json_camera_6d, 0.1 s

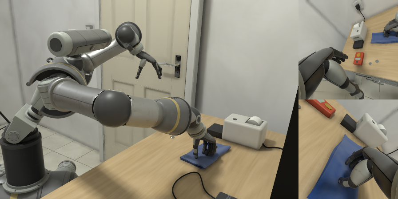R 197 207 960, -2 95 31, 76 -18 62, 35, tips 13 15 104, 18 63 105, 3 63 105, -10 64 102, -23 65 91. L -3 -100 1101, -3 95 30, -99 2 -15, 81, tips 13 10 103, 18 -89 104, 3 -90 105, -11 -90 102, -24 -88 86. Camera 500, 3 -95 -30
{"right": {"position": [0.197, 0.207, 0.960], "rotation": [-0.646, -0.247, 0.723, 0.763, -0.182, 0.620], "gripper": 0.035, "thumb": [0.013, 0.015, 0.104], "index": [0.018, 0.063, 0.105], "middle": [0.003, 0.063, 0.105], "ring": [-0.010, 0.064, 0.102], "little": [-0.023, 0.065, 0.091]}, "left": {"position": [-0.003, -0.100, 1.101], "rotation": [0.150, 0.304, -0.941, -0.988, 0.020, -0.151], "gripper": 0.081, "thumb": [0.013, 0.010, 0.103], "index": [0.018, -0.089, 0.104], "middle": [0.003, -0.090, 0.105], "ring": [-0.011, -0.090, 0.102], "little": [-0.024, -0.088, 0.086]}}

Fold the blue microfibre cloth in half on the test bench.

{"right": {"position": [0.196, 0.190, 0.949], "rotation": [-0.646, -0.248, 0.722, 0.763, -0.175, 0.622], "gripper": 0.036, "thumb": [0.013, 0.014, 0.105], "index": [0.018, 0.062, 0.105], "middle": [0.002, 0.062, 0.105], "ring": [-0.010, 0.063, 0.102], "little": [-0.024, 0.065, 0.092]}, "left": {"position": [-0.002, -0.099, 1.101], "rotation": [0.150, 0.304, -0.941, -0.988, 0.020, -0.151], "gripper": 0.081, "thumb": [0.013, 0.010, 0.103], "index": [0.018, -0.089, 0.104], "middle": [0.003, -0.090, 0.105], "ring": [-0.011, -0.090, 0.102], "little": [-0.024, -0.088, 0.086]}}
